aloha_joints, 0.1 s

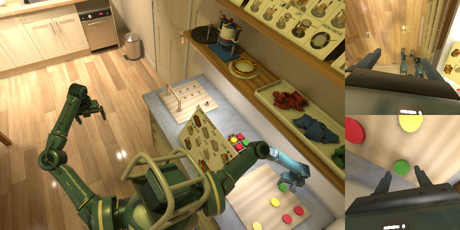R joints 96 60 117 63 71 63 93, 80 -755 55, 0 0 -100, 51 86 0, 62. L joints 114 35 -85 65 100 -115 33, 530 262 418, 0 0 -100, 0 -100 0, 110. Torso joints 474. Base. Camera -180 13 1274, 60 -15 -79, -23 -97 1
[1.983, 0.616, -1.483, 1.133, 1.753, -2.005, 0.572, 1.00, 1.678, 1.052, 2.050, 1.097, 1.233, 1.096, 1.618, 0.56, 0.474, 0.000, 0.000, 0.000]

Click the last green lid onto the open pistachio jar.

[1.983, 0.616, -1.483, 1.133, 1.753, -2.005, 0.572, 1.00, 1.666, 1.060, 2.069, 1.087, 1.230, 1.090, 1.621, 0.56, 0.474, 0.000, 0.000, 0.000]
